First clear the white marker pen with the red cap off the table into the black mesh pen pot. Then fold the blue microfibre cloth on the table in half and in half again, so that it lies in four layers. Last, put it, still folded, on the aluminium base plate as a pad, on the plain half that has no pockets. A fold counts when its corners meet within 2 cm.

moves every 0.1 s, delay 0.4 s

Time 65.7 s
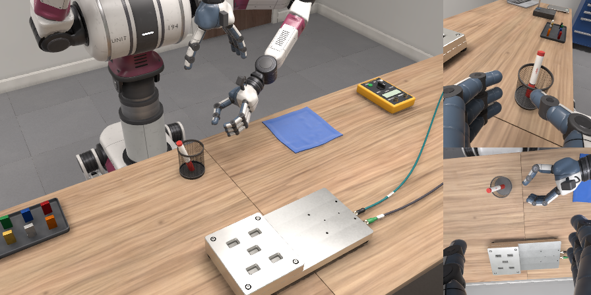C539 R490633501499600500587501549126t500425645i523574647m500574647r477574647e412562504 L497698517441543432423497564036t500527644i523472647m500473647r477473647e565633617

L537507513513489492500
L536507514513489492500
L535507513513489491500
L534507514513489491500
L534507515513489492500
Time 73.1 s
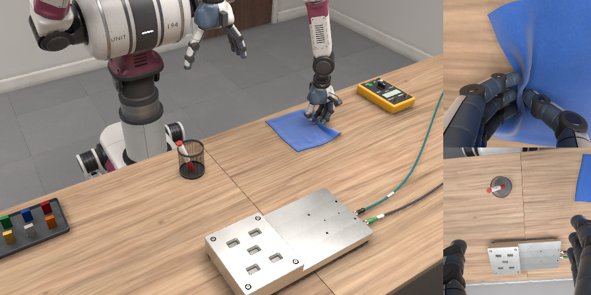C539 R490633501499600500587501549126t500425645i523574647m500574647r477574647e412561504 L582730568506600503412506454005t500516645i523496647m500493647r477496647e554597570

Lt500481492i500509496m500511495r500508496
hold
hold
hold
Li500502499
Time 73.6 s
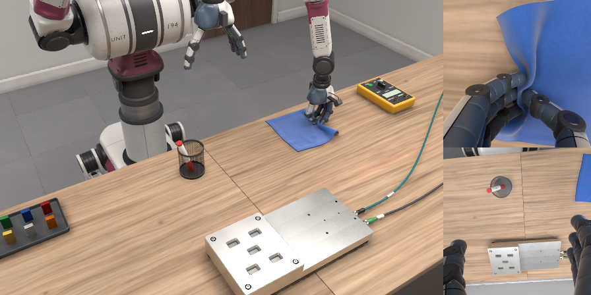C539 R490633501499600500587501549126t500425645i523574647m500574647r477574647e412561504 L582730568505600503412506454003t500514645i523502646m500494648r477502646e554597570

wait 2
Le500502497
Le498502492
Re500498501 Le497503489
L501502501e496503488
Le496504487
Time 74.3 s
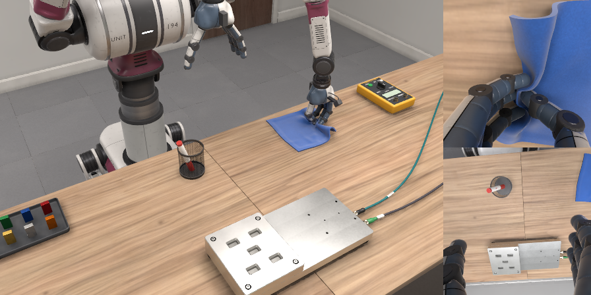C539 R490633501499600500587501549126t500425645i523574647m500574647r477574647e412561504 L582730568505600503412506454003t500513645i523506644m500493647r477505644e554597570

Le495505486
Le494504486
Re500500500 L500500500
L499497502500500499500
L500494498501500498500
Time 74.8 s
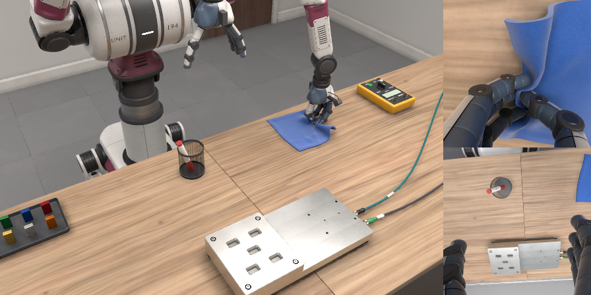C539 R490633502499600500587501549126t500425645i523574647m500574647r477574647e412562504 L582730569505600503412506454002t500512645i523506644m500492647r477506643e552597565

L499490498501500498500
L496488501501500498500
L497488499501500498500
L497489497502500497500
L496489498502500497500
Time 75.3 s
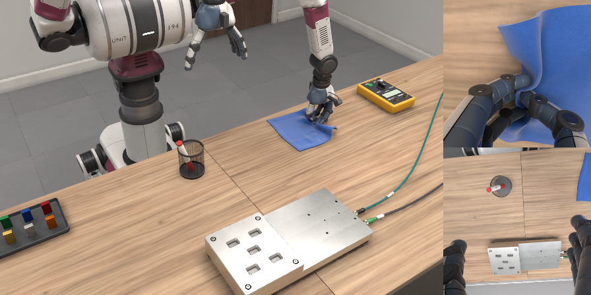C539 R491633501499600500587501549126t500425645i523574647m500574647r477574647e412561504 L582729568507600504412508454003t500512645i523506644m500492648r477506643e550597561

L495489498502500496500
L494490496503500496500
L493490495503500495500
L492490495503500495500
L491491495503500495500
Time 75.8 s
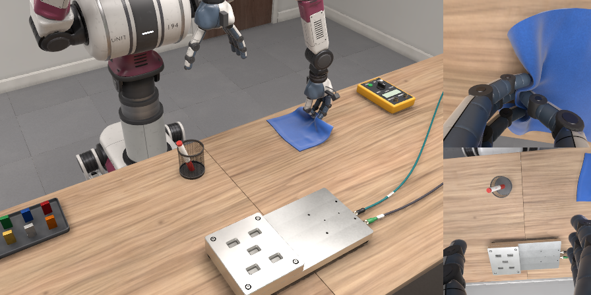C539 R490633501499600500587501549126t500425645i523574647m500574647r477574647e412561504 L580723567512599506412514454003t500512645i523506644m500492648r477506643e545591559

L491492495503500495500
L491495495503500494500
L491498495503500494500
L490500494504500494500
L489501493504500494500
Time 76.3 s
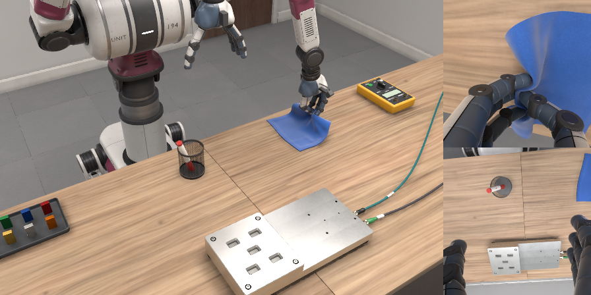C539 R490633501499600500587501549126t500425645i523574647m500574647r477574647e412561504 L576717565522597511414524455002t500512645i523506644m500492648r477506643e538586553

L488501493504500494500
L488500494503500494500e487502487
L488501495503500494500
L489502495503500494500
L490503494503500495500
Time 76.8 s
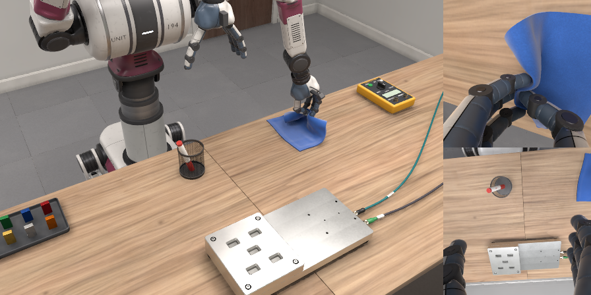C539 R490633501499600500587501549126t500425645i523574647m500574647r477574647e412561504 L571716562532593517418537457002t500511644i523506644m500491648r477506643e530586546

L491503494503500496500
L491505495503500496500
L491507495502500496500
L492508495502500496500
L493508496502500497500
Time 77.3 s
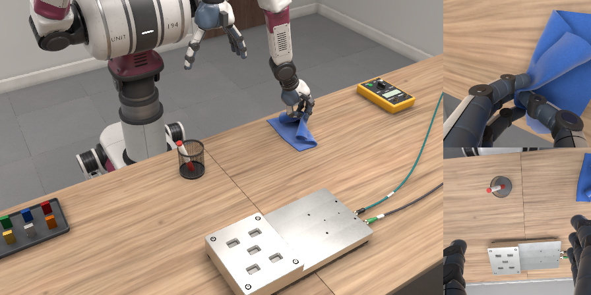C539 R490633501499600500587501549126t500425645i523574647m500574647r477574647e412561504 L566717559542588522422547459002t500511644i523506644m500491648r477506643e523588538

L494507497501500498500
L496505498501500498500
hold
hold
hold
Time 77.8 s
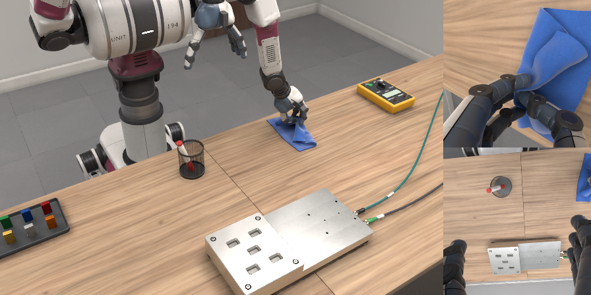C539 R490633501499600500587501549126t500425645i523574647m500574647r477574647e412561504 L561721557548584525425554461002t500511644i523506644m500491648r477506643e515594530

hold
Li500496500r500496500
hold
Li500496500r500496500
Li500496500r500496500
Li500496500r500496500
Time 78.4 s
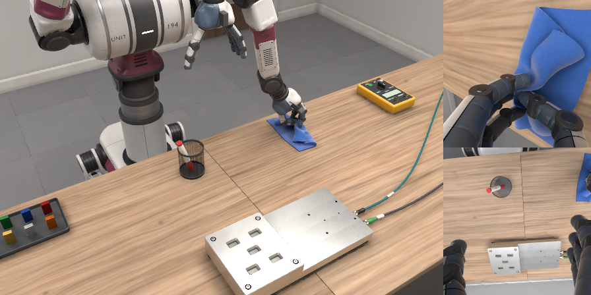C539 R490633501499600500587501549126t500425645i523574647m500574647r477574647e412561504 L561721557549583526426555461002t500511644i523506644m500491648r477506643e514596529

Li500496500r500495501
Li500495500r500494501
Li500494501r500494501
Li500494501r500494501
Li500493502r500493502
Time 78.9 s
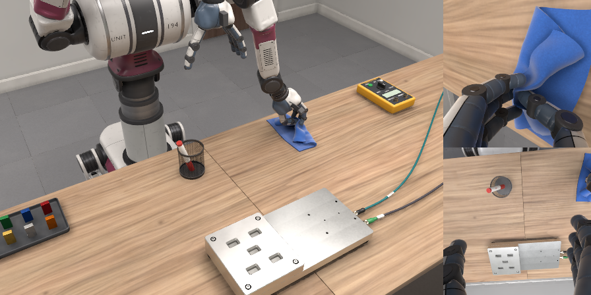C539 R490633501499600500587501549126t500425645i523574647m500574647r477574647e412561504 L561721557549583526426555461002t500510644i523501643m500491648r477500643e514596529

Li500493502r500493502
Li500493502r500493502
Li500493501r500493501
Li500494501r500495501
hold
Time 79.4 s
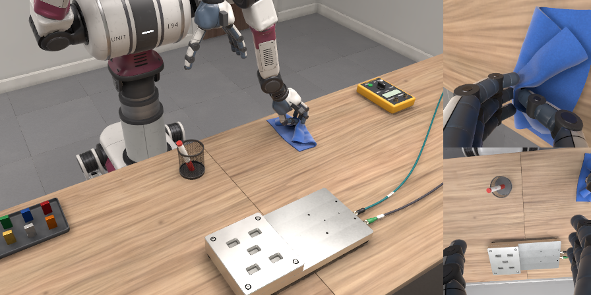C539 R490633501499600500587501549126t500425645i523574647m500574647r477574647e412561504 L561721557549583526426555461002t500510644i523493645m500491649r477492645e514596529

hold
hold
hold
Le512496508
Le522494515
Le527493519
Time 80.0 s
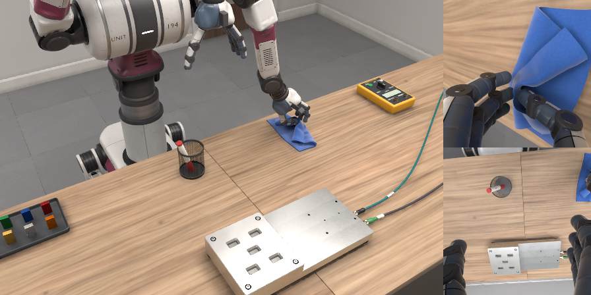C539 R490633501499600500587501549126t500425645i523574647m500574647r477574647e412561504 L561721557549583526426555461002t500510644i523484647m500491649r477484647e514596529

Le528495520
Re500500500 L499501499e521497516
L499501499500500498500
L498500500501500497500
L496505500502500496500
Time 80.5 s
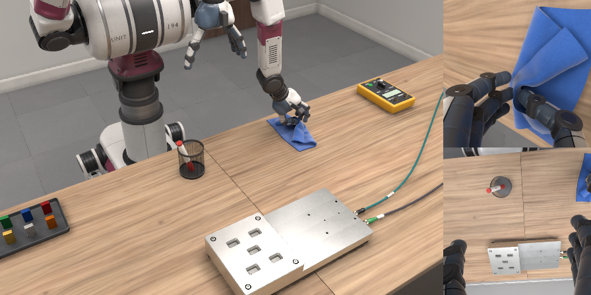C539 R490633501499600500587501549126t500425645i523574647m500574647r477574647e412561504 L561721557549583526426555461002t500510644i523484647m500490649r477484647e521594534

L498506496503500496500
L497505497503500495500
L496504499503500494500
L496505498503500494500
L497506497503500495500
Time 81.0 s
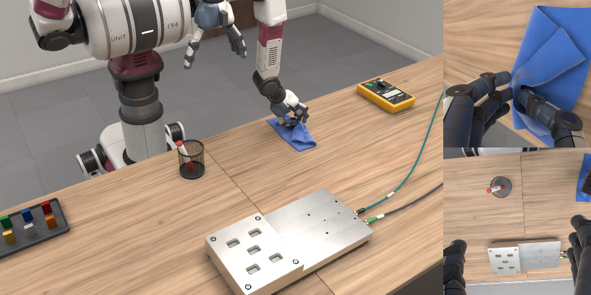C539 R490633501499600500587501549126t500425645i523574647m500574647r477574647e412561504 L560723556552581528429559463002t500510644i523484647m500490649r477484647e525596535

L497505498503500495500
L496505499503500495500
L496505498503500495500
L497506498503500495500
L497505499502500495500
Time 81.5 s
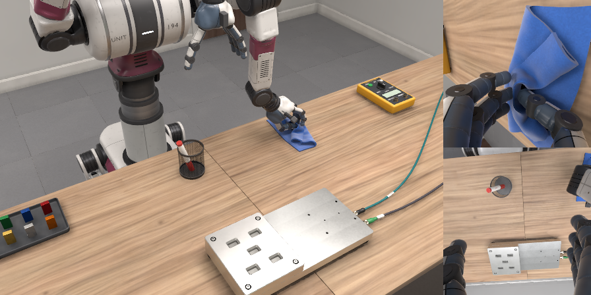C539 R491633501499600500587501549126t500425645i523574647m500574647r477574647e412561504 L558725555560573532435568466002t500510644i523484647m500490649r477484647e519602529

L497505499502500496500
L498504499502500497500e500509498
L500503499501500498500
L500502500500500499500e504503501
hold
